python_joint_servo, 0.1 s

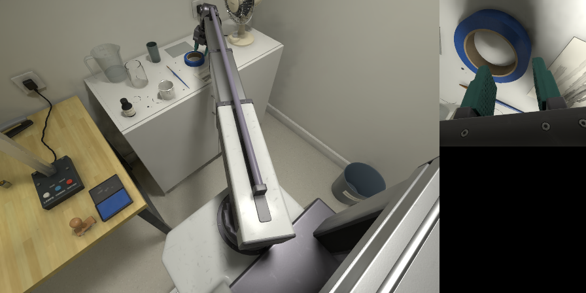R joints 30 229 229 14 -84 25, 830 -403 121, 21 16 -96, -80 -54 -27, 45. Torso joints 578. Base. Camera 10 127 695, 42 -34 -84, -62 -78 0
arm.servo_j([0.528, 0.229, 0.229, 0.247, -1.464, 0.429])
arm.gripper.move(0.045)
torso.move(0.578)
base.move(0.000, 0.000, 0.000)

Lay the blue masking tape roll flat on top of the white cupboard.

torso.move(0.605)
